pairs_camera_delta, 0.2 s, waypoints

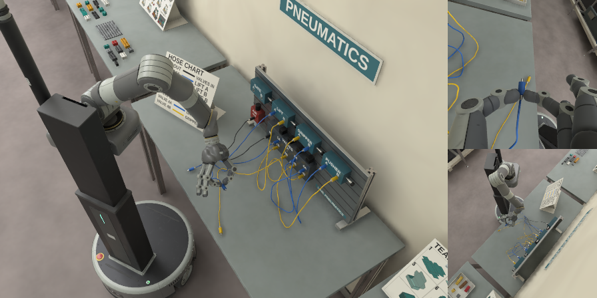R -7 148 1626, 22 97 12, -87 25 -43, 6, tips 0 -17 159, 30 94 176, 0 12 161, -30 95 176. Base. Camera 1515, -2 -64 -76

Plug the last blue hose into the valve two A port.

position x=+80 y=-24 z=+18 rotation rx=-4.5 ry=-21.1 rz=-21.4 grip=-6 thumb thumb_x=+0 thumb_y=+22 thumb_z=-15 index index_x=+0 index_y=+0 index_z=+0 middle middle_x=+0 middle_y=-34 middle_z=-28 ring ring_x=+0 ring_y=+0 ring_z=+0 | base forward=+0 left=+0 turn_left=+0.0
